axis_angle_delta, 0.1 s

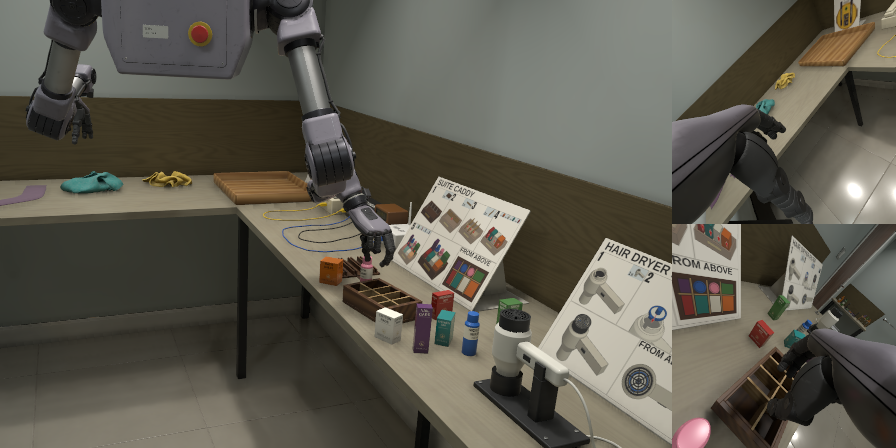R 133 -463 126, -4 -4 -100, -71 -70 6, 40, tips 15 20 125, 23 75 125, 5 75 125, -11 40 66, -27 38 60. L 592 425 327, 0 0 -100, -100 0 0, 96, tips 15 12 123, 26 -105 124, 5 -106 125, -16 -106 122, -40 -102 103. Base. Camera -1449 -273 668, 96 -5 -28, -4 -100 5

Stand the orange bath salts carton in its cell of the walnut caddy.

right position: 6.3 4.4 0.0; rotation: 0.10 -0.07 0.99 8.6; gripper: 6.0; thumb: 0.0 -1.2 0.0; index: 0.1 1.1 0.0; middle: 0.0 1.1 0.0; ring: 0.0 0.1 0.0; little: 0.0 0.0 0.0
left position: 0.0 0.0 0.0
base: 0.0 0.0 0.0
